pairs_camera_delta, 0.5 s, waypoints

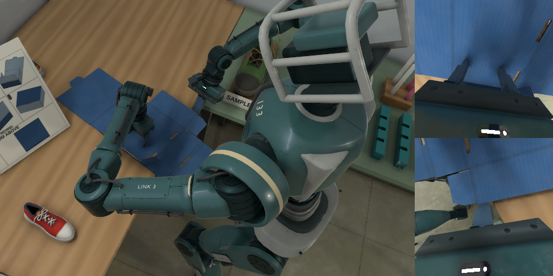R -37 -89 1299, -37 75 54, -79 -56 24, 0. L -224 -4 1200, -14 54 83, 79 56 -24, 65. Base. Camera 1838, 13 -54 -83

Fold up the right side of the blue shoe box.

R: position x=-6 y=-8 z=-24 rotation rx=-8.1 ry=-5.9 rz=+2.5 | L: position x=-1 y=+2 z=+3 rotation rx=+0.0 ry=+0.1 rz=+0.0 grip=+1 | base forward=+0 left=+0 turn_left=+0.0
